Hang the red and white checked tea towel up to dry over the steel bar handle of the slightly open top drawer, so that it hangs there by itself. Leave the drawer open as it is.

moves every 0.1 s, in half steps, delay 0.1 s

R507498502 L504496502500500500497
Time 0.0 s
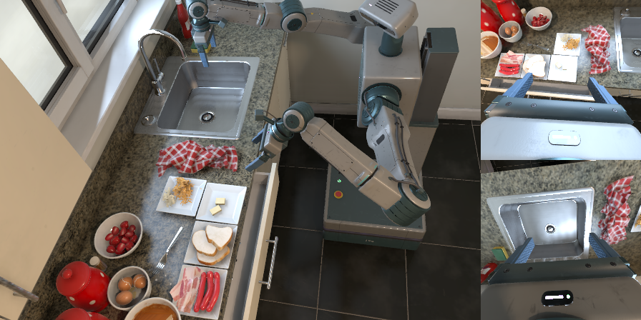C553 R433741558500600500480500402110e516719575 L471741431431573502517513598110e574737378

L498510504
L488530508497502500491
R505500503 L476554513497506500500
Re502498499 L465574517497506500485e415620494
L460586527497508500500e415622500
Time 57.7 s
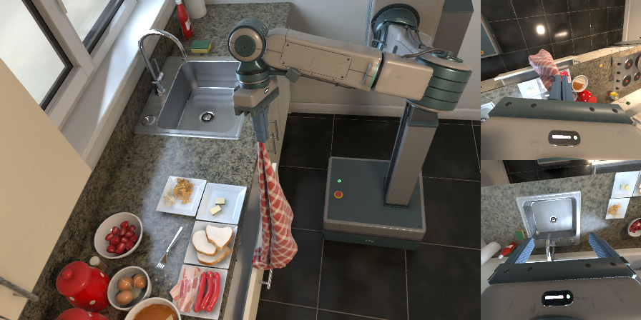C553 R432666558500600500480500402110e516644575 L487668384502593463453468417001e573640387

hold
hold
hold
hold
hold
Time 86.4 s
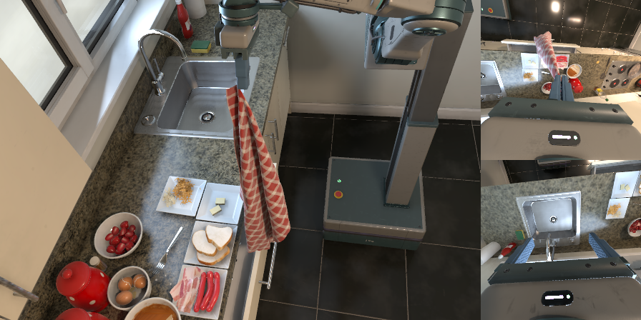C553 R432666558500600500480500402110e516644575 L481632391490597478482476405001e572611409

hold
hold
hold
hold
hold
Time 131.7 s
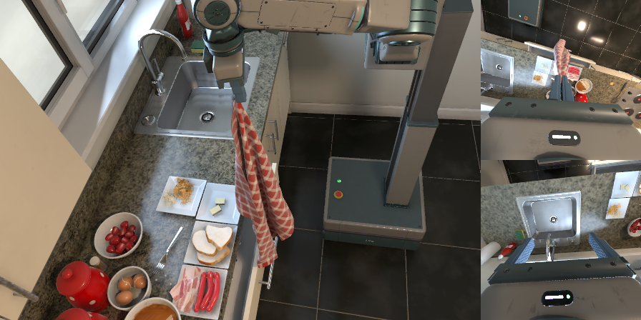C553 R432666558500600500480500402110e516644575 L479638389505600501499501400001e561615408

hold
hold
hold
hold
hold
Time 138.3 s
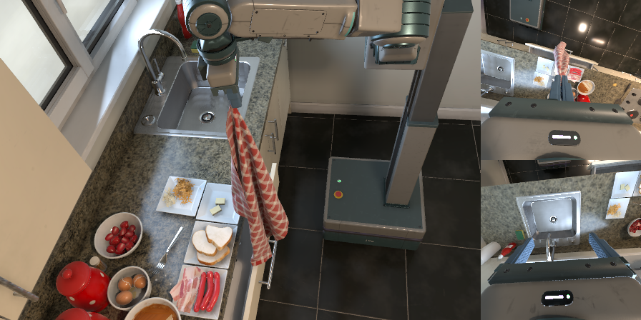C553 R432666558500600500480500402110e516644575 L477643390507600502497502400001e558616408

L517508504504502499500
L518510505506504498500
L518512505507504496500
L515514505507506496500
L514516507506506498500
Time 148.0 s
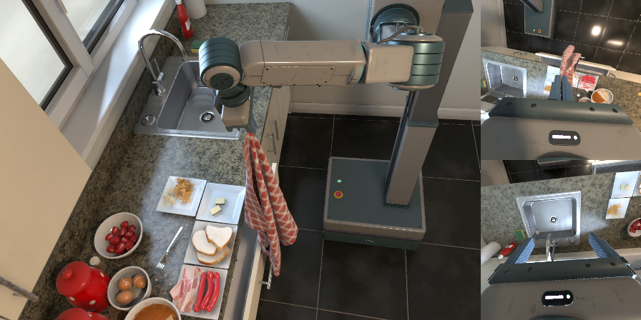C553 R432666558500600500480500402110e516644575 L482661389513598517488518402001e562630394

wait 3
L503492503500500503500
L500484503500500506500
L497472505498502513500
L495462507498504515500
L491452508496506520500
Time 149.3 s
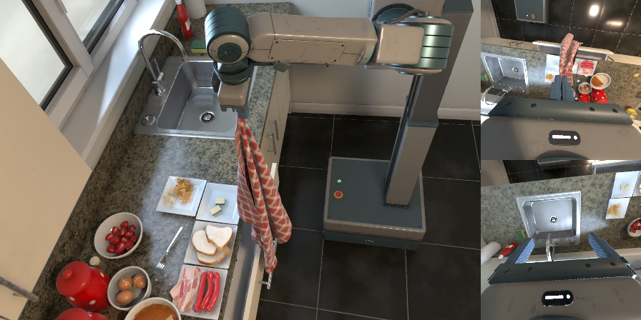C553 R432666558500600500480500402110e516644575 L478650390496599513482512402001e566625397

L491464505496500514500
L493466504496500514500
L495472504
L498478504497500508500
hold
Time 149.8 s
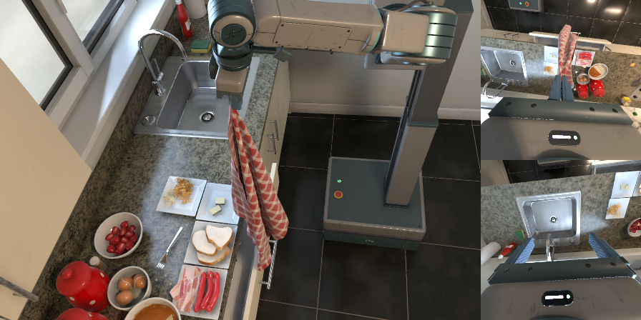C553 R432666558500600500480500402110e516644575 L476644390488599510480508402001e567621400

hold
hold
hold
hold
hold
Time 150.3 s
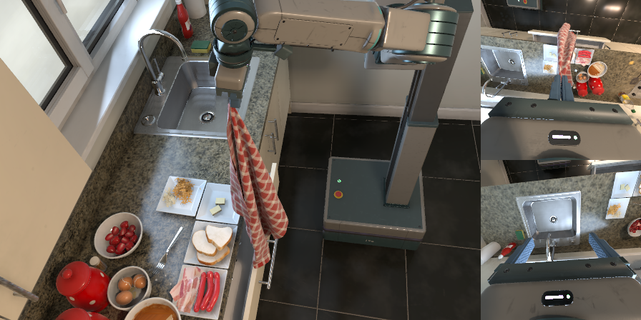C553 R432666558500600500480500402110e516644575 L476643390486599510480507402001e568621400

hold
hold
hold
hold
hold
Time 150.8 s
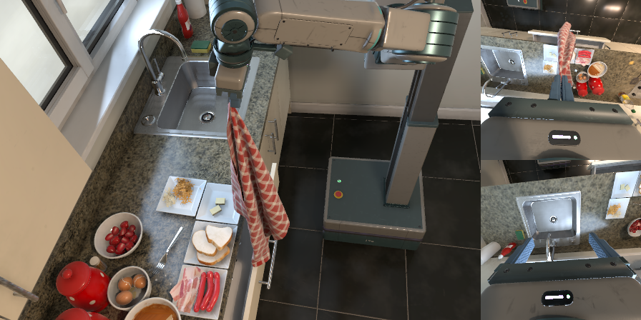C553 R432666558500600500480500402110e516644575 L476643390486599510480507402001e568621400

hold
hold
hold
hold
hold
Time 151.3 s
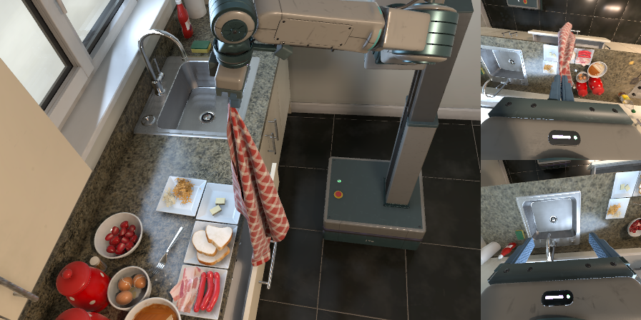C553 R432666558500600500480500402110e516644575 L476643390486599510480507402001e568621400

hold
hold
hold
hold
hold
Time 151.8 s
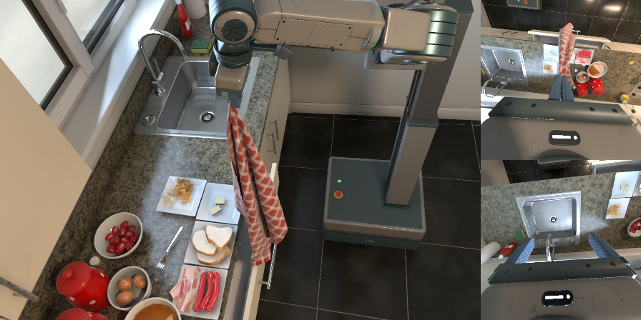C553 R432666558500600500480500402110e516644575 L476643390486599510480507402001e568621400

hold
hold
hold
hold
hold
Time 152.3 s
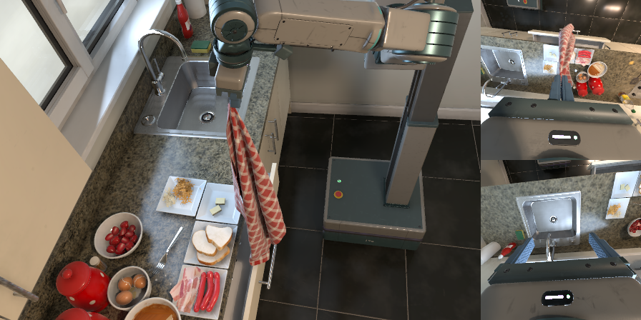C553 R432666558500600500480500402110e516644575 L476643390486599510480507402001e568621400

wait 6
L503498503
L503502503
L504508505502500499500
L504514505502502496500
L504518505503502495500
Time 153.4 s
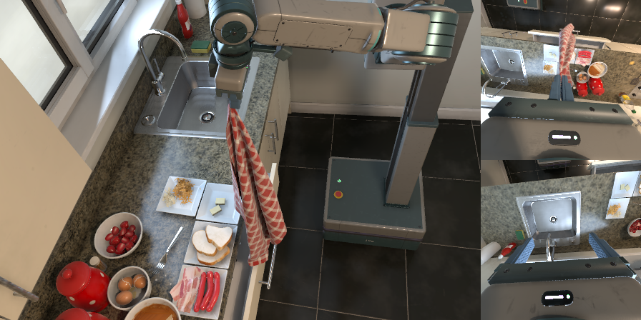C553 R432666558500600500480500402110e516644575 L476644390487599510480507402001e567621400

L502522506503504495500
L502524506503508495500
L504524507503514497500
L505524506502520499500
L507524505503524500500
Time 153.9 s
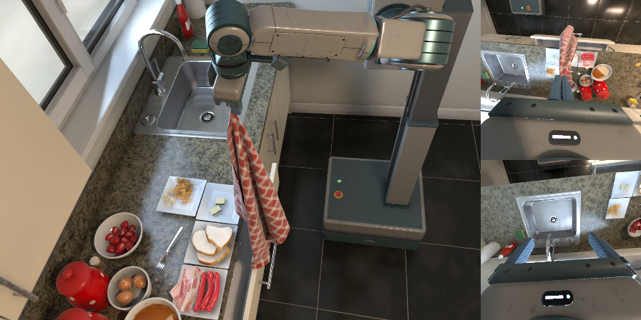C553 R432666558500600500480500402110e516644575 L475649391491599513475510404001e566623399

L508522503504524502500
L508520503504524502500
L507514505503520503500
L505510503501516502500
hold
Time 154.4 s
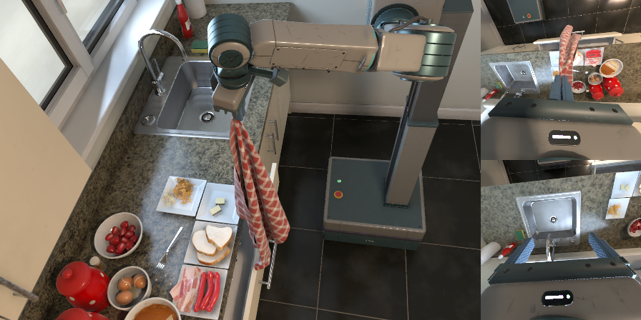C553 R432666557500600500480500402110e516644575 L476654391492598516460512409001e567627395

hold
hold
hold
hold
hold
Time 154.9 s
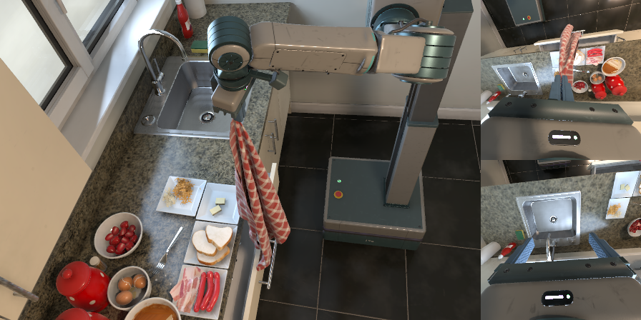C553 R432666558500600500480500402110e516644575 L476654391492598516458512410001e566628395

hold
hold
hold
hold
hold
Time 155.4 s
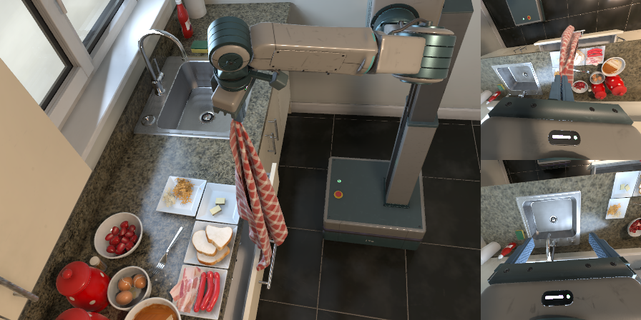C553 R432666558500600500480500402110e516644575 L476654391492598516458512410001e566628395

hold
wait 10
L505498503
L508500503500502500500
L513502502500504500500
L514502501502506499500
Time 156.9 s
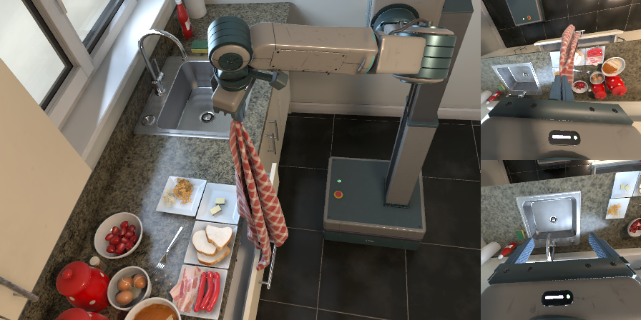C553 R432666558500600500480500402110e516644575 L476654391492598516458512410001e567628395

L518504500503508497500
L518504500502510496500
L518506500502510496500
L518506500502510496500
L518506500502508496500
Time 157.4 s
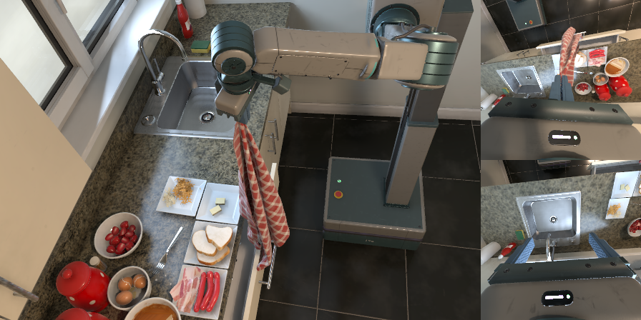C553 R432666558500600500480500402110e516644575 L479656391495598518453514413001e567630393

L518506500500506494500
L518508500500506494500
L518508500500506494500
L514506501502504496500
L513502502
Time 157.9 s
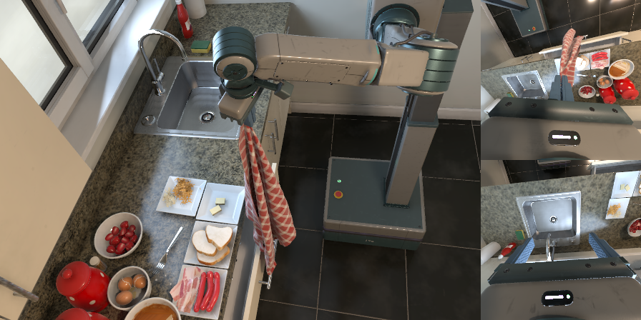C553 R432666558500600500480500402110e516644575 L482658390500598519450516415001e568632392

L510500502500502497500
hold
hold
hold
hold
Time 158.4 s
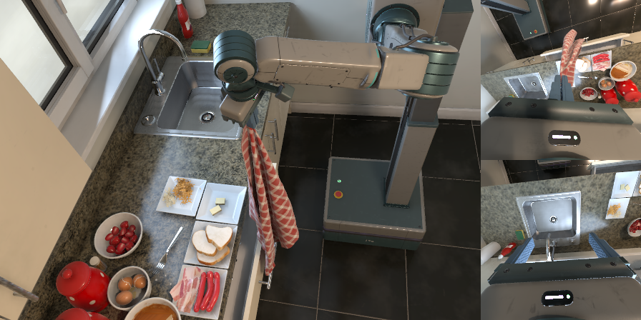C553 R432666558500600500480500402110e516644575 L483659390502598519449517416001e568633391

hold
hold
hold
hold
hold
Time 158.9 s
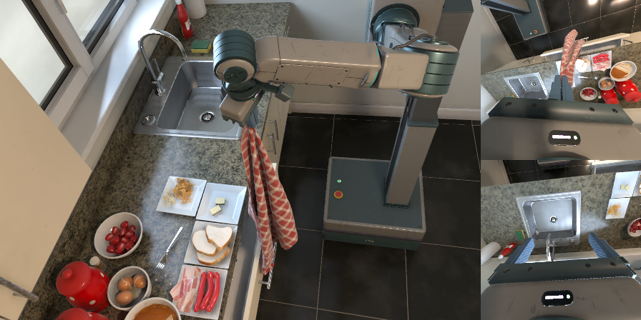C553 R432666558500600500480500402110e516644575 L483659390502598519449517416001e568633391

hold
hold
hold
hold
hold
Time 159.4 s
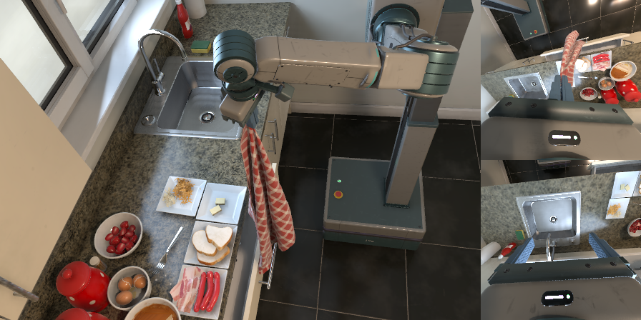C553 R432666558500600500480500402110e516644575 L483659390502598519449517416001e568633391

hold
hold
hold
hold
hold
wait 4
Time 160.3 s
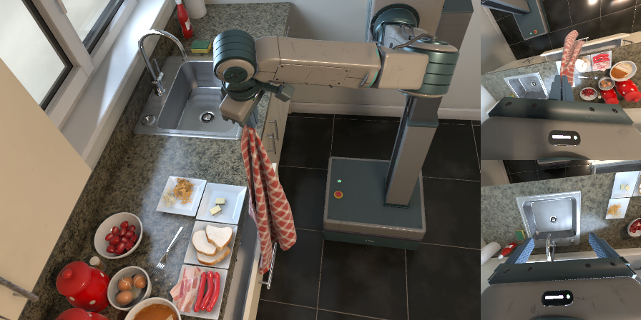C553 R432666558500600500480500402110e516644575 L483659390502598519449517416001e568633391

hold
hold
hold
hold
hold
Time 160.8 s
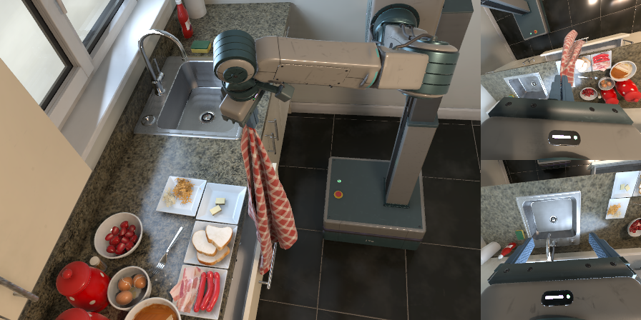C553 R432666558500600500480500402110e516644575 L483659390502598519449517416001e568633391

hold
hold
hold
hold
hold
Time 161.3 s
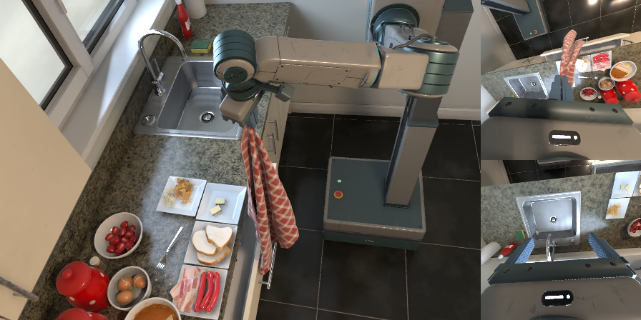C553 R432666558500600500480500402110e516644575 L483659390502598519449517416001e568633391

hold
hold
L504498502
L504500502
L503506500501502502500
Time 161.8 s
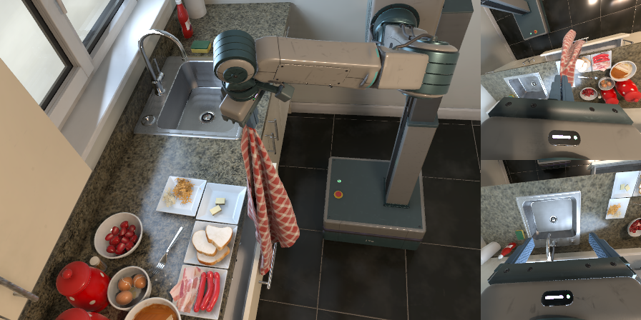C553 R432666558500600500480500402110e516644575 L483659390502598519449517416001e568633391

L503510500503504500500
L500514500504506502500
L497514500504506502500
L490512501504506505500
L487510503502504506500
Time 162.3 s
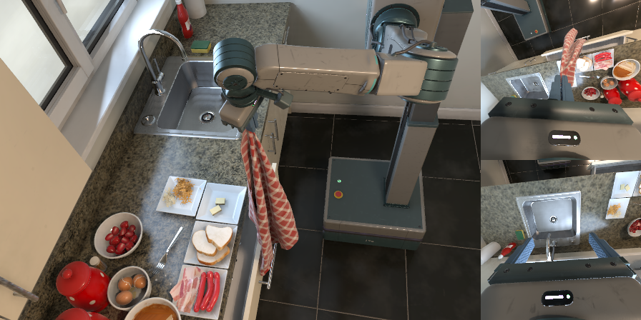C553 R432666558500600500480500402110e516644575 L482662389502598521446519418001e567635390

L486508505501504507500
L486506505502504509500
L486508505
L487510503502502506500
L487512503502502506500
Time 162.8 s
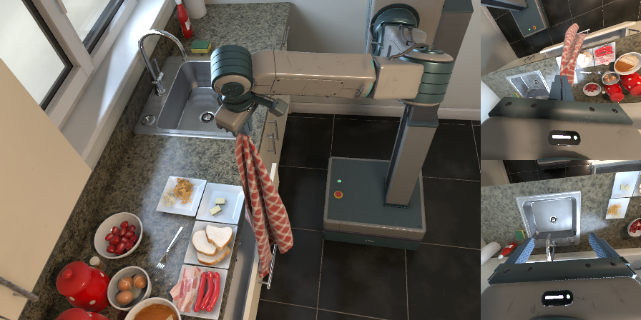C553 R432666558500600500480500402110e516644575 L478664390498597523443517420001e566636389

L489512502
L489512502502502506500
L491512502
L494510502
L497506503
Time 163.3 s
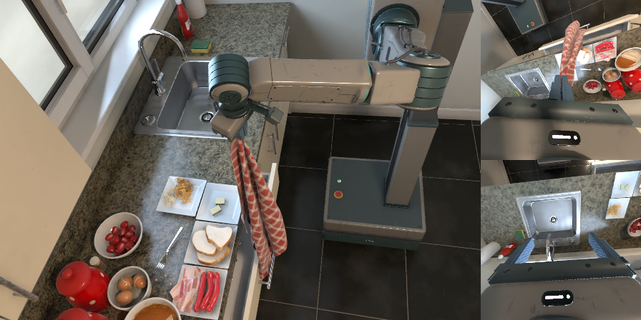C553 R432666558500600500480500402110e516644575 L475667389495597524442517420001e565638389

hold
hold
hold
hold
hold
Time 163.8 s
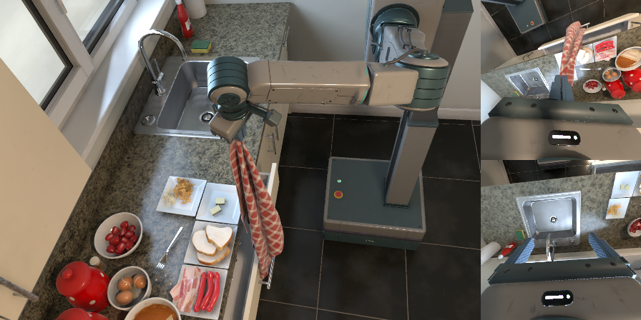C553 R432666558500600500480500402110e516644575 L474668389495597524442517420001e565638389

hold
hold
hold
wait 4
L507498502497500500500
L513498499490502498500
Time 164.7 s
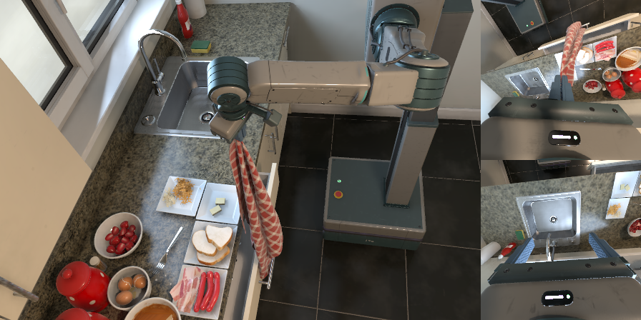C553 R432666558500600500480500402110e516644575 L474668389495597524442517420001e565638389

L520498496482504495500
L527498492474504491500
L532498488467506489500
L535500488462506490500
L535500485460506490500
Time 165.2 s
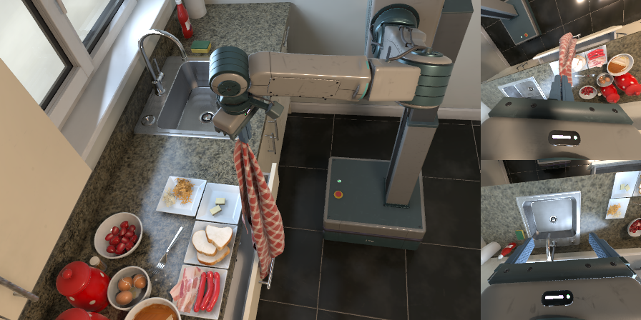C553 R432666558500600500480500402110e516644575 L478669387501600507440506420001e566637389

L537502484458506491500
L537500484458506491500
L537502484458506494500
L535500485459504496500
L534500487462504499500
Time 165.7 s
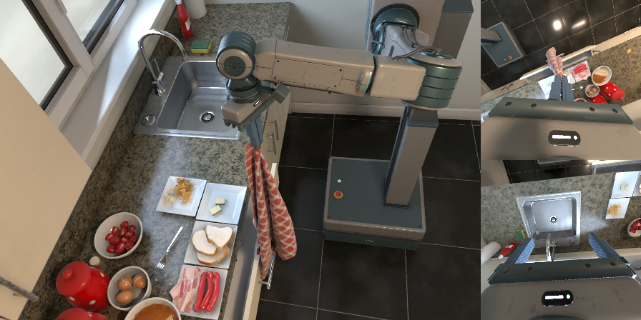C553 R432666558500600500480500402110e516644575 L485670384505597478437486424001e570639387

L528498489469502498500
L520498493477502498500
hold
L508498501
L505496503497500500500
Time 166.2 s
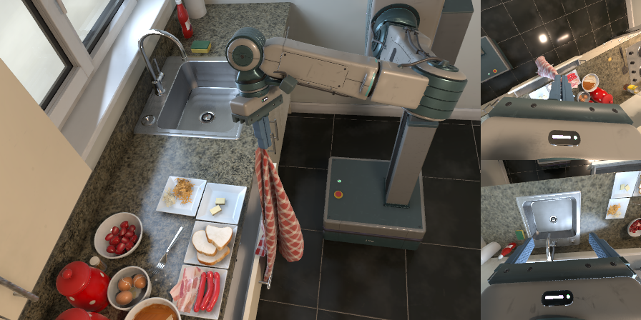C553 R433666558500600500480500402110e516644575 L488670382506593463436476428001e571642385

L505496503
hold
hold
hold
hold
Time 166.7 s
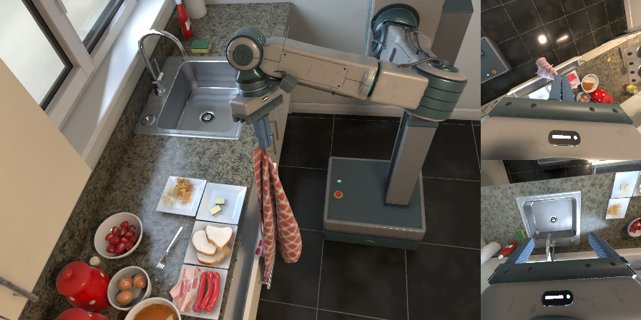C553 R432666558500600500480500402110e516644575 L488670382506593463436475428001e571642385

L504498502
L506498500
hold
hold
hold
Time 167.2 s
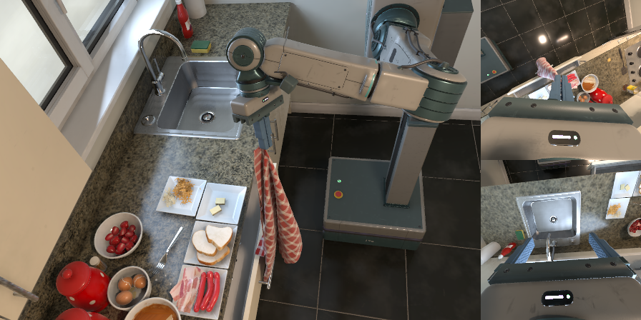C553 R432666558500600500480500402110e516644575 L488670382506593463436475428001e571643385

hold
hold
hold
hold
hold
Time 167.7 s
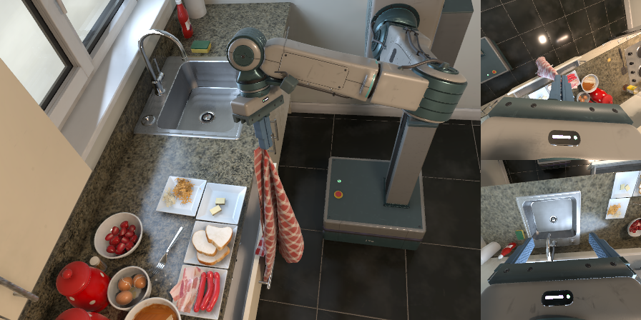C553 R432666558500600500480500402110e516644575 L488670382506593463436475428001e571643385

hold
hold
hold
hold
hold
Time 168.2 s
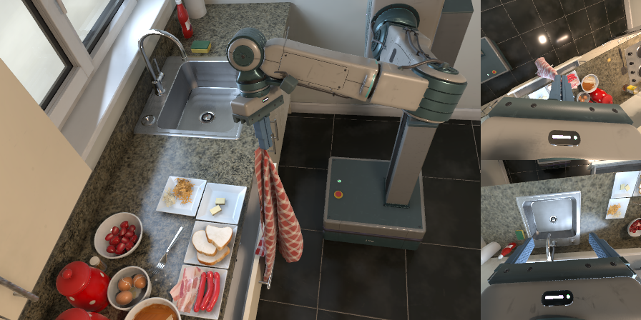C553 R432666558500600500480500402110e516644575 L488670382506593463436475428001e571643385

hold
L503500503
L504506502497498497500
L504516502498498491500
L504524502497498487500
L504530502498498486500
L503532500500498484500
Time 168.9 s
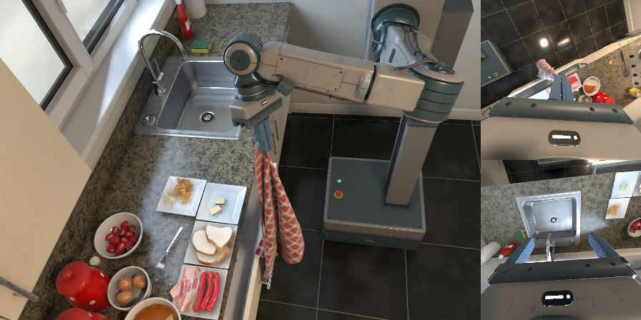C553 R433666558500600500480500402110e516644575 L488673382511592462435477427001e570643385

L501528502498500486500
L500524503498500489500
L497516503
L493510504499502498500
L484500506500502503500
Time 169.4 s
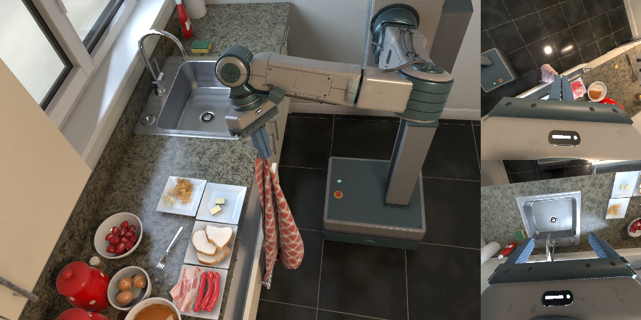C553 R432666558500600500480500402110e516644575 L487679382518590461434482427001e566643386

L475492508499504508500
L468486509498504513500
L464482510496506514500
L463480509498506515500
L461480507498506515500
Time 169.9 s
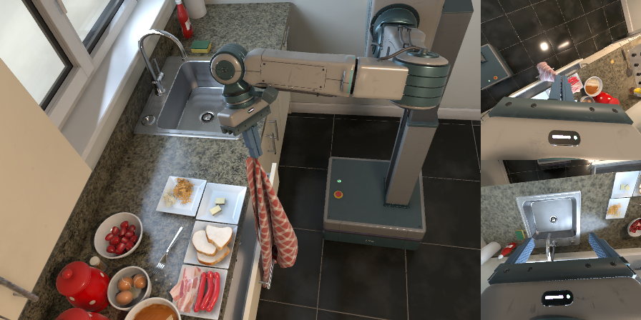C553 R432666558500600500480500402110e516644575 L481678383512591460433477429001e565638389

L461478507498506515500
L461480507498506515500
L461480507498504515500
L464480507499504514500
L471482507498502510500
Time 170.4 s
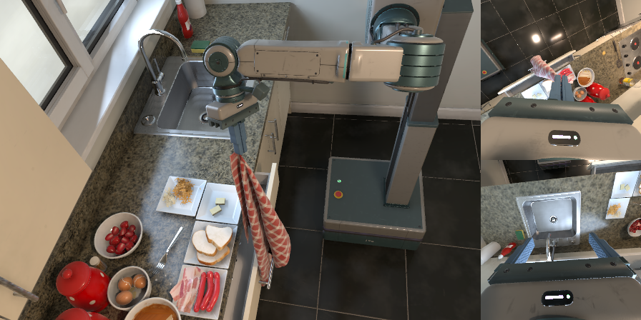C553 R432666558500600500480500402110e516644575 L472675384501591458433469432001e562629395

L481486506
L491490505
L498494504
hold
hold
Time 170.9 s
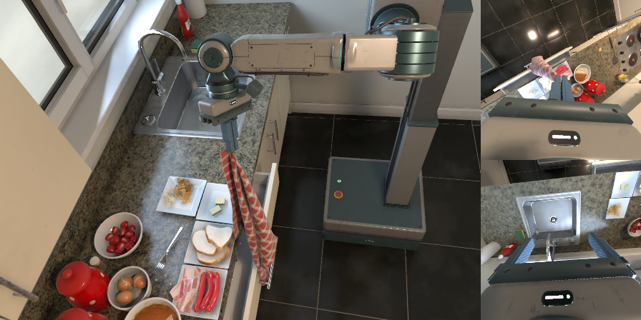C553 R432666558500600500480500402110e516644575 L469673384499591458434467433001e561627397

L504496502498500501500
hold
hold
hold
hold
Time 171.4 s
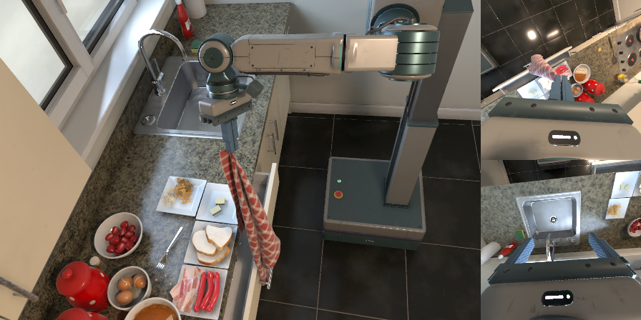C553 R432666558500600500480500402110e516644575 L469673384498590457434467433001e561627397

hold
hold
hold
hold
hold
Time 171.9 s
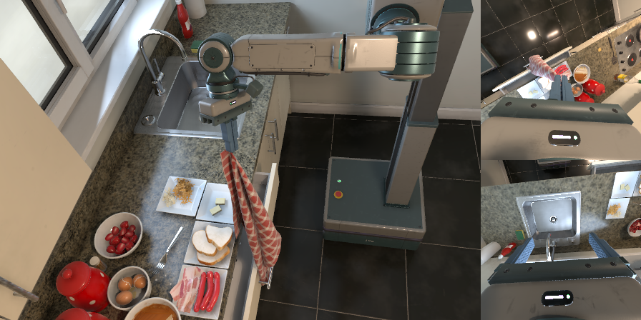C553 R432666558500600500480500402110e516644575 L469673384498590457434467433001e561627397

hold
hold
hold
hold
hold
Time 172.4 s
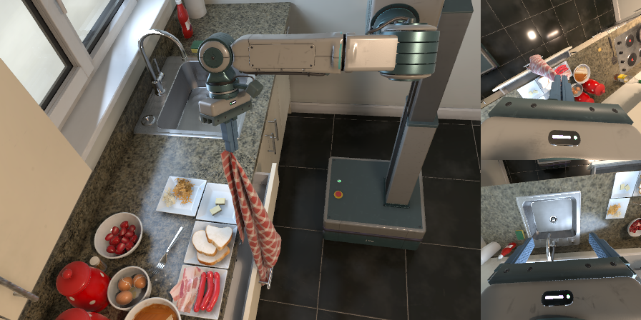C553 R432666558500600500480500402110e516644575 L469673384498590457434467433001e561627397

hold
hold
hold
hold
hold
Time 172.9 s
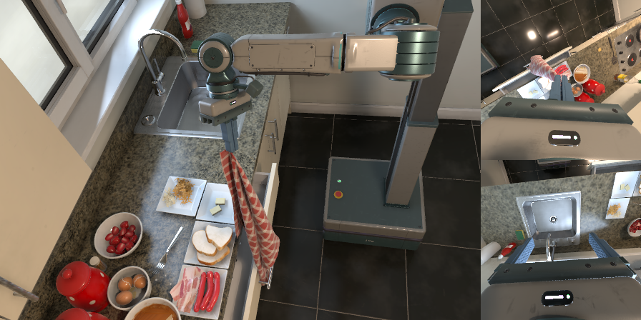C553 R432666558500600500480500402110e516644575 L469673384498590457434467433001e561627397

hold
hold
hold
hold
hold
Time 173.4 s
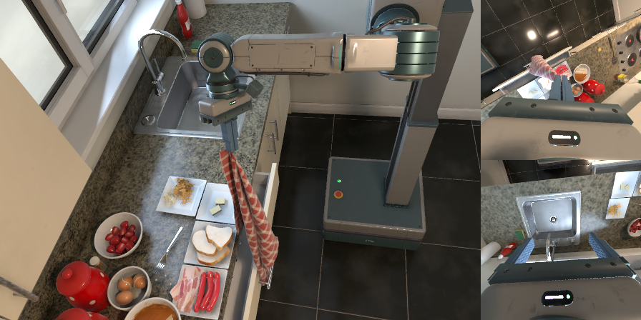C553 R432666558500600500480500402110e516644575 L469673384498590457434467433001e561627397

hold
hold
hold
hold
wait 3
L503494503
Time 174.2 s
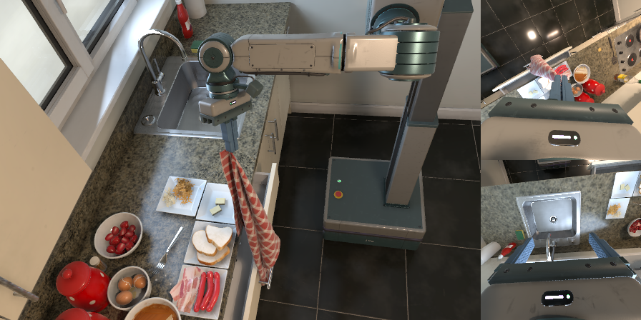C553 R432666558500600500480500402110e516644575 L469673384498590457434467433001e561627397

L501490504
L500482506
L497476505498500501500
L495472507497500503500
L495472507
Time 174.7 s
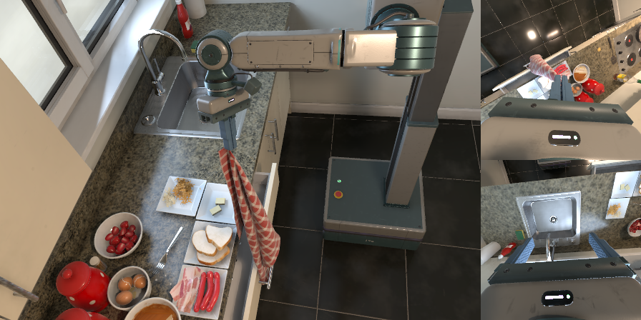C553 R432666558500600500480500402110e516644575 L468671384498590457434466433001e560624399

L494476505
L496482501
L496490495
L496500493499500498500
L498508489499498496500
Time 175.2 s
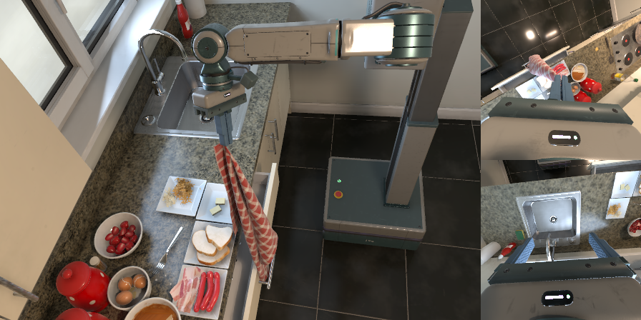C553 R432666558500600500480500402110e516644575 L466668384498590456434465433001e559622401

L499514487500498494500
L499516487500498494500
L501518486500498494500
L501518486500498494500
L501516483499498496500
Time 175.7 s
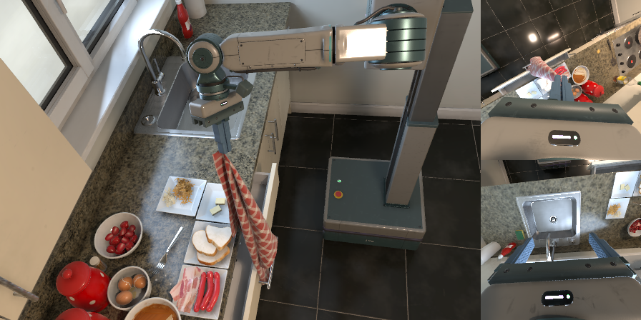C553 R432666558500600500480500402110e516644575 L465672381502590456434468432001e556623401

L500512479497496497500
L499508477497496497500
L499508477497496497500
L500510479497498497500
L501518486496500495500
